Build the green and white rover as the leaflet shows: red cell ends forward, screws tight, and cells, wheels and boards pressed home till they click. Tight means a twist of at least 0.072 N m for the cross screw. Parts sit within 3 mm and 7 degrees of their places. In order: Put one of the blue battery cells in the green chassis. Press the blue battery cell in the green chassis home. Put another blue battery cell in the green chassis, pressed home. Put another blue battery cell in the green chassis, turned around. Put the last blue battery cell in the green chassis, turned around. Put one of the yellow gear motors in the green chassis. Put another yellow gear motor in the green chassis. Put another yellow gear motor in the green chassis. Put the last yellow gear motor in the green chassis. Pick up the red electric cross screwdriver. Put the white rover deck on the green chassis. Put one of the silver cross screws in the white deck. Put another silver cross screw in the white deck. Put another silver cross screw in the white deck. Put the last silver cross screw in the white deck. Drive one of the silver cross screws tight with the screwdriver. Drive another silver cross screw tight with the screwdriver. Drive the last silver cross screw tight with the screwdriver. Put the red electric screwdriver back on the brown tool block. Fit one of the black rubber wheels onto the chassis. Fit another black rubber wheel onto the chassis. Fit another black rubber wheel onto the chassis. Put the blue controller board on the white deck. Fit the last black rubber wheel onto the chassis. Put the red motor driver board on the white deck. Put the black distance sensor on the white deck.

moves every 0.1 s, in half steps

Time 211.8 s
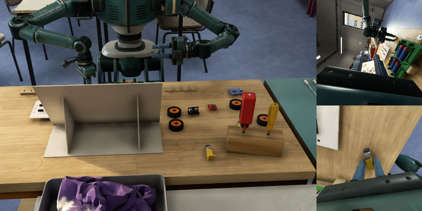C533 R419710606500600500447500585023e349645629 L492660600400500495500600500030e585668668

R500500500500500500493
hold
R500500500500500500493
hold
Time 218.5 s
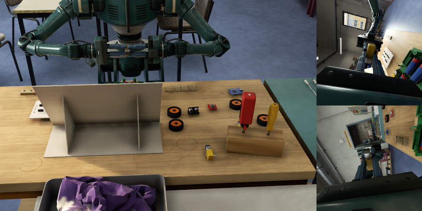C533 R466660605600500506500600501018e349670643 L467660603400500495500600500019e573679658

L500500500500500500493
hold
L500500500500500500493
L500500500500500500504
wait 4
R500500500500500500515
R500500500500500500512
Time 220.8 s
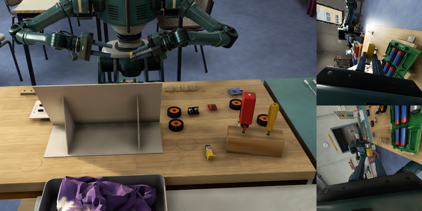C533 R449662605596527505473596499030e339658650 L473667603408539496539592501018e580664652

R473508503498500536500 L504522499502500464500
R475508504498500536500 L504520499502500464500
R475508504500500536500 L506520499503500462500
R473506503499500538500 L506522499501500462500e485466459
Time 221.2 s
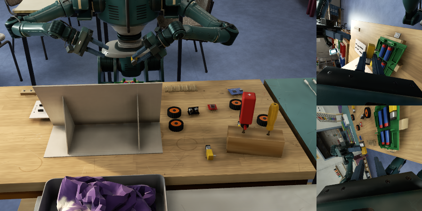C533 R443663605586551504449586498030e338650648 L474671603421562496562579503018e578658644

R473506503498500536500 L508522499501500462500
R473506503498498536500 L508520499503500462500
R471506503498498536500 L511520498502500464500
R471504503498500536500 L509520497502500464500
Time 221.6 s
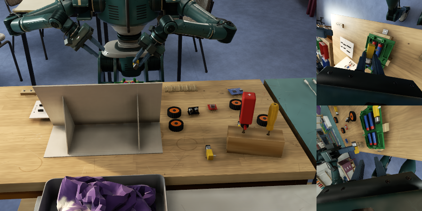C533 R437665606569572504428569496030e339646643 L475676602441581497581559504018e573652635

R473504503498500536500 L508518499503500462500
R471504503499500538500 L508516499501500462500
R469504503500500536500 L510516500500500464500
R469502503498500536500 L510516500502500464500
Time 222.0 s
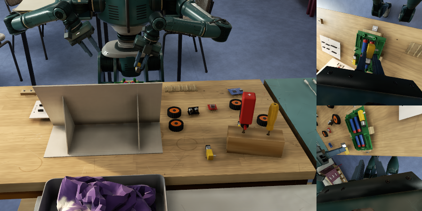C533 R431665607548588503412548496030e342643637 L477680602465594498594535505018e566647627

R469500503498500536500e517476471 L510514500503500462500
R469500503497500538500 L508514499503502462500
R471500503498500536500 L508516499500500464500
R471502503498500536500 L508526499501500472500
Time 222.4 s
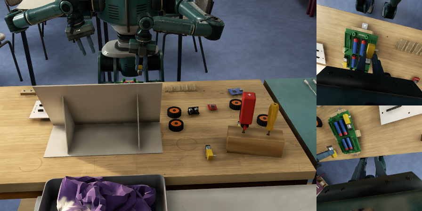C533 R425666607523597501403523495030e346638631 L479683602491600500600509505018e556642620

R471500503498500536500e521474471 L506538499501500482500
R475498502499500530500e516470478 L502544500502500490500
R482496501500500522500e511474486 L500542500
R489498502 L498530500
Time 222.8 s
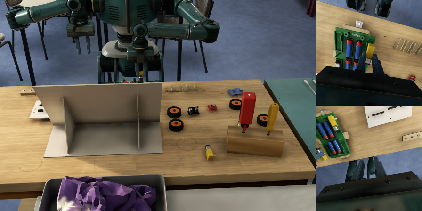C533 R420665608502600500400502495030e349633626 L480691602501600501600499505018e553645618

L500524500
R500500500
hold
hold
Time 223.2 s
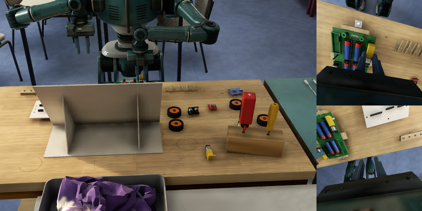C533 R419665608500600500400500495030e350633626 L480694602500600501600500505018e553646619

hold
hold
L500504500
L500506500
L500510500498500502500
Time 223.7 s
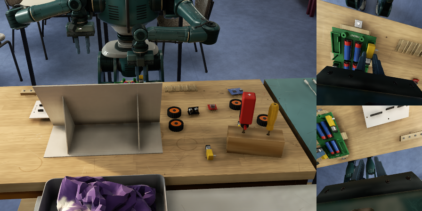C533 R419665608500600500400500495030e350633626 L480695602500600500600500505018e553647619

L500512500
L500514500
L500514500
L500514500
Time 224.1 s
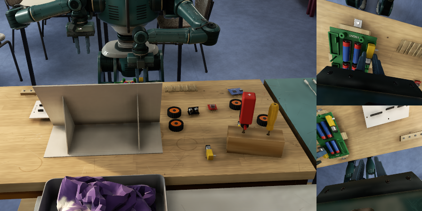C533 R419665608500600500400500495030e350633626 L480698602500600500600500505018e553648619

L500514500
L500510500
L500508500
hold
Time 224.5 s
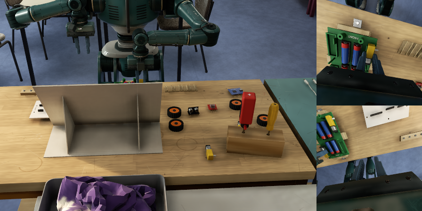C533 R419665608500600500400500495030e350633626 L480700602500600500600500505018e553649620

hold
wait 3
L500502500500500500515
L500502500500500500509
hold
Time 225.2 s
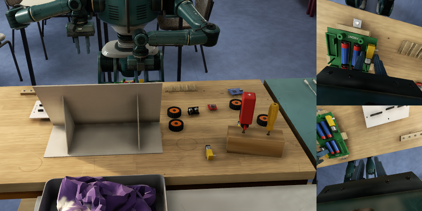C533 R419665608500600500400500495030e350633626 L480700602500600500600500505027e553649620

hold
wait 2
L502492500
L502482500
L502472498
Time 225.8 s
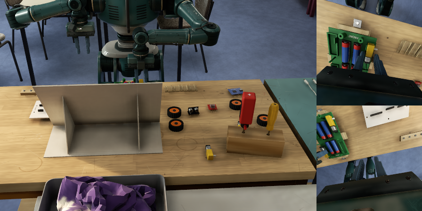C533 R419665608500600500400500495030e350633626 L480698602500600500600500505027e554648619

L505462497
L516452491
L531446485
L551454475
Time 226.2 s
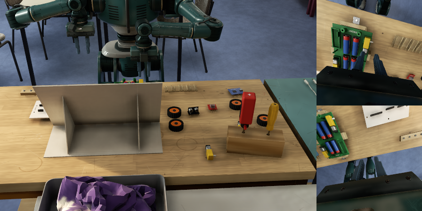C533 R419665608500600500400500495030e350633626 L485688600500600499600500505027e556643620

L569468466
L582480460
L587490456
L587496456
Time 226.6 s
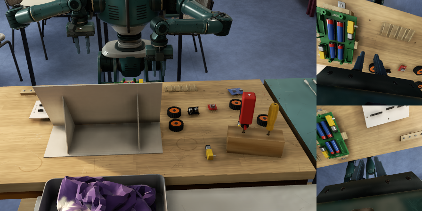C533 R419665608500600500400500495030e350633626 L502684591499600500600501505027e567640626

L587498455500500498505
L586498452
L586498452500500500497
L585498454
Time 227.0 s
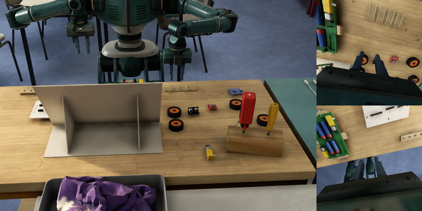C533 R419665608500600500400500495030e349633626 L520684581499600500600501505029e574639632

L589498457
L587498458
L587498458
L589498457500500498500
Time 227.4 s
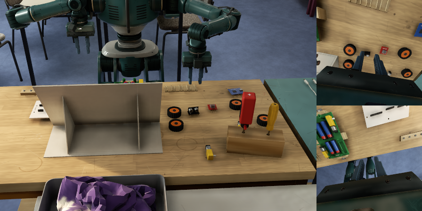C533 R419665608500600500400500495030e349633626 L538683572499600500600501505029e578638636

L587498458
L571498466500500498504
L551498475
L525498486
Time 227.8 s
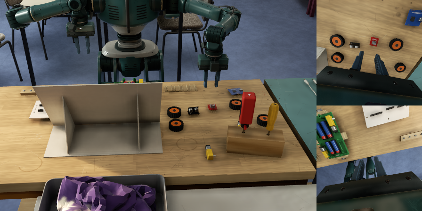C533 R419665608500600500400500495030e350633626 L552683566500600501600500505033e578637636

L507498495498500500497
L500500500
hold
hold
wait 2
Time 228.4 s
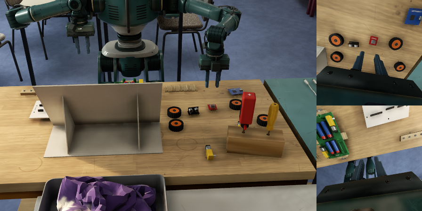C533 R419665608500600500400500495030e350633626 L552683566500600500600500505030e578637636

B499500499
L502500500 B499501498
L504498503500498500500 B499501497
L506500503 B499502497
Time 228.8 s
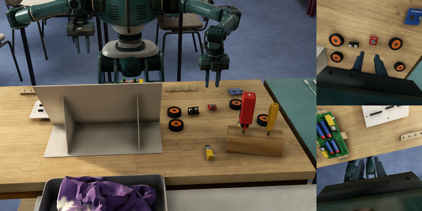C533 R419665608500600500400500496030e349633627 L552683566500600500600500505030e578637636

L506500503500498500500 B499502496
L505500505500498500500 B499502495
L507500505 B499502493
L507500505500498500500 B498503493
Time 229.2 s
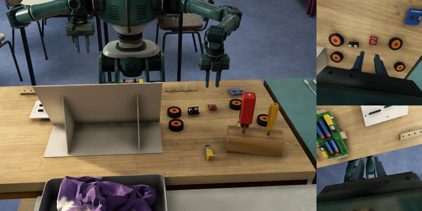C533 R418665610500600500400500497030e349633629 L552683566500600500600500504030e579637636

L509500506500496500500 B498503492
L511500508500496500500 B498503491
L511500508500496500500 B498503490
L511500508500496500500 B498504489
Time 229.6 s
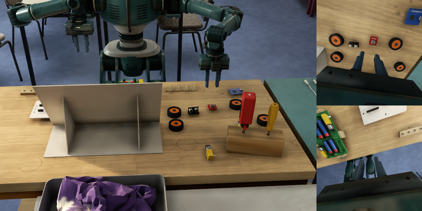C533 R417665612500600500400500500030e349633633 L552683566500600500600500505030e580637636

L513500508500494500500 B497505489
L513500508500494500500 B497505488
L514500511500494500500 B497505487
L514500511 B497505486
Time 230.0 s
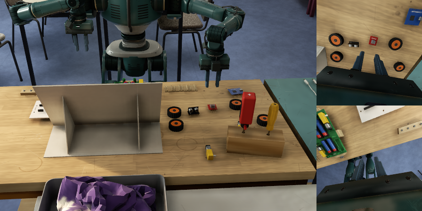C533 R416665615500600500400500504030e349633638 L552683566500600500600500505030e582637635

L516500511500494500500 B497506485
L518500513500494500500 B496506484
L518500513500494500500 B496506484
L518500513502494500500 B496506483
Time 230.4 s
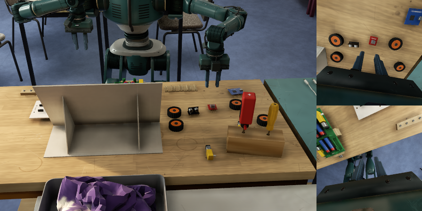C533 R415665619500600500400500508030e348633645 L552683566500600500600500505030e584636634

L520500514502492500500 B496507482
L520502514500492500500 B496507481
L520500516500492500500 B496507481
L522498516500492500500 B496508481
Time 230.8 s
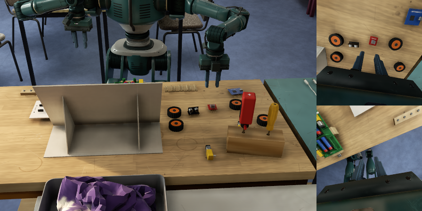C533 R414665623500600500401500514030e349633653 L552683566500600500600500505030e586636633

L522500516500492500500 B495508480
L524500516500492500500 B495508479
L522500516500492500500 B495508479
L522500516500492500500 B495508478
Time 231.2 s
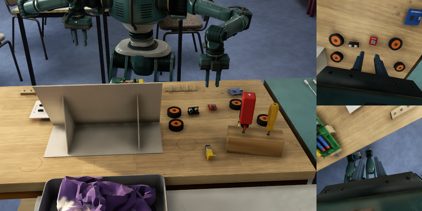C533 R413665628500600500402500520030e350633662 L552683566500600500600500505030e589636631

L525502517500490500500 B495509478
L525500519500490500500 B495509477
L525500519500490500500 B495509477
L525500519500490500500 B495509477
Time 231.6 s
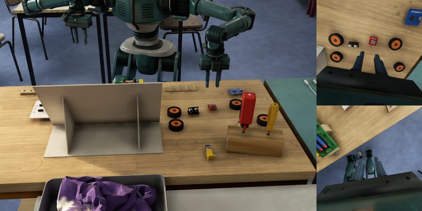C533 R412665634500600500404500526030e351633672 L552683566500600500600500505030e592636630

L525500519500490500500 B495509476
L527500519500490500500 B494509476
L525500519500492500500 B494509475
L527498519500490500500 B494510475
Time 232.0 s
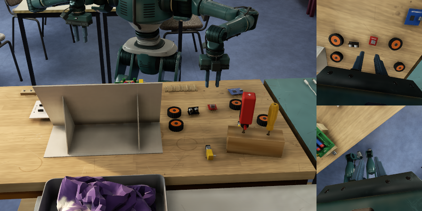C533 R411665641500600500406500533030e353633683 L552683566500600500600500505030e595635628

L527500519502490500500 B495510475
L527502519502490500500 B494510474
L529500521500490500500 B494510474
L529498521500490500500 B494510474
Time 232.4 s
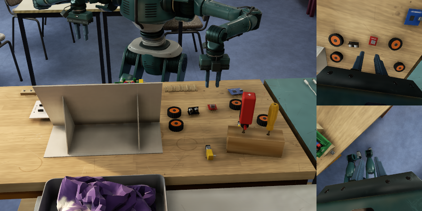C533 R411665647500600500408500540030e357633693 L553683566500600500600500505030e598634626

L529500521500490500500 B494510474
L527502519500490500500 B494510474
L527500521500490500500 B494510474
L527500521500490500500 B494510474
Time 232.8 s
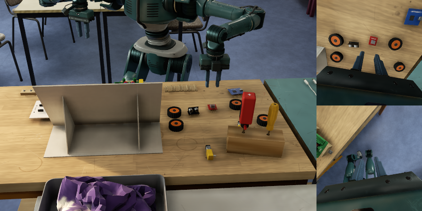C533 R412665654500600500412500547030e361633704 L552683566500600500600500505030e601632624

L529500521500488500500 B494510473
L529500519500488500500 B495510474
L527500519500490500500 B495510474
L527500521500490500500 B494510474
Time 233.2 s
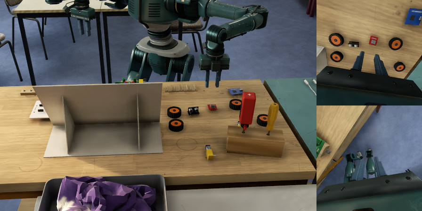C533 R413665660500600500416500554030e366633714 L552683566500600500600500505030e603631622

L529500521502490500500 B494510474
L529500521502490498500 B494510474
L527500519500490498500 B494510474
L527500519500490500500 B494510475
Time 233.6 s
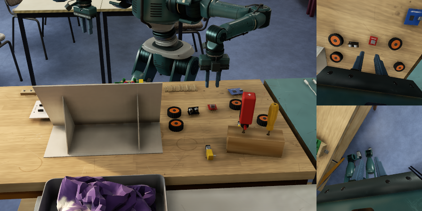C533 R414665667500600500420500560030e372633724 L552683566500600500600500505030e605629619

L527500521500490500500 B494510475
L527500519500490500500 B494509475
L525500519500490500500 B495509475
L525500519500490500500 B495509476
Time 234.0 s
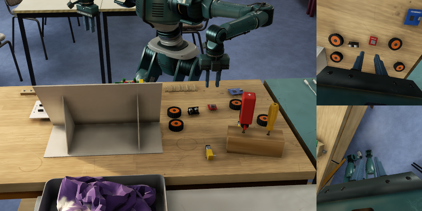C533 R416665673500600500425500566030e378633733 L552683566500600500600500505030e608627617

L525500519500490500500 B495510476
L527500517500490500500e517498527 B494509477
L525500519500492500500 B495509477
L523500518500492500500 B495509477
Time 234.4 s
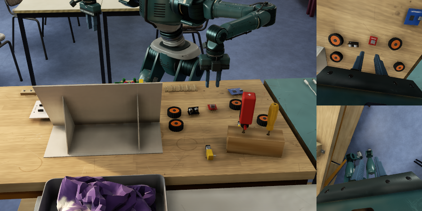C533 R418665678500600500429500571030e384633741 L552683566500600500600500505030e610626616

L523500518500490500500 B495509477
L524500516500490500500 B495508479
L524500516500492500500 B495508479
L522500516502492500500 B495508480
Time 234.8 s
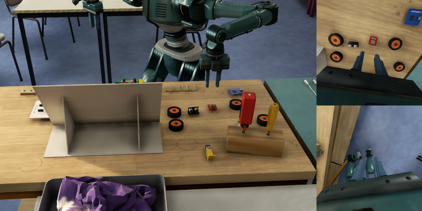C533 R421665683500600500434500575030e391633748 L552683566500600500600500505030e611624614

L522500514502492500500 B495507480
L522500514500492500500 B496507481
L520500516500494500500 B496507481
L518500513500494500500 B496507482
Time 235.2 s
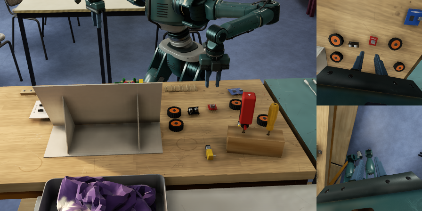C533 R423665688500600500438500579030e397633754 L552683566500600500600500505030e612622612

L518500513500492500500e513502521 B496507482
L518500513500492500500 B496506484
L518500511500494500500 B496506484
L516500511500494500500 B497506485
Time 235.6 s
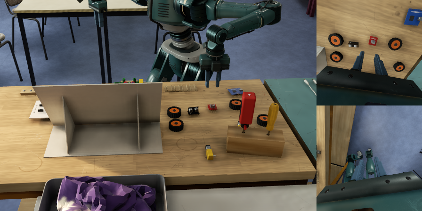C533 R425665691500600500442500582030e403633759 L553683566500600500600500505030e613622611

L514500513500494500500 B497506485
L514500511 B497505486
L514500511500496500500 B497505487
L515500509500494500500 B497505488
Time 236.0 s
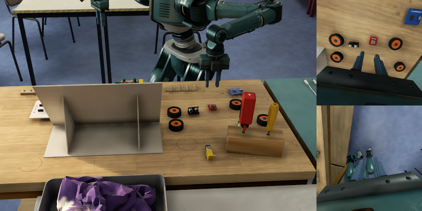C533 R427665694500600500445500584030e408633763 L552683566500600500600500505030e613621610

L513500508 B497504489
L511500508500496500500 B498504490
L509500508500496500500 B498503491
L509500506500496500500 B498503491
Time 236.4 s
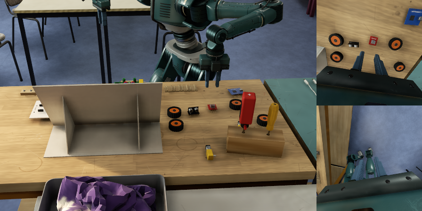C533 R429665696500600500448500585030e411633766 L552683566500600500600500505030e614621609

L509500506 B498503492
L507500505500498500500 B498503493
L505500505500498500500 B499502494
L505500505500498500500 B499502495
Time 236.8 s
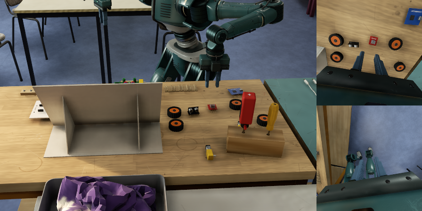C533 R430665698500600500450500586030e414633768 L552683566500600500600500504030e614620609

L504500503500498500500 B499502496
L504500501 B499501497
L504500501 B499501498
B500501498
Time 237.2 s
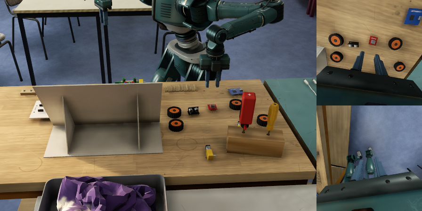C533 R430665698500600500450500587030e415633769 L553683566500600500600500504030e614620609

hold
hold
hold
L500500502500498500500
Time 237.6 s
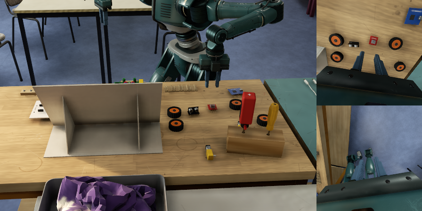C533 R430665698500600500450500587030e415633769 L552683566500600500600500504030e614620608

hold
hold
L502500498
L510504488500502500500
L523510472500504500500
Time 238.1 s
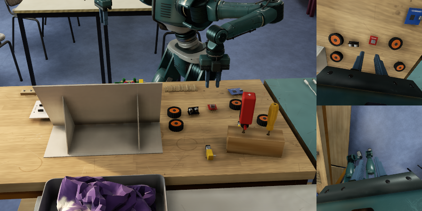C533 R430665698500600500450500587030e415633769 L553683565500600500600500505030e614620608

L537518454500506500500
L549524440500508500500
L555526431500510500500e496510489
L555526431500508500500e493512484
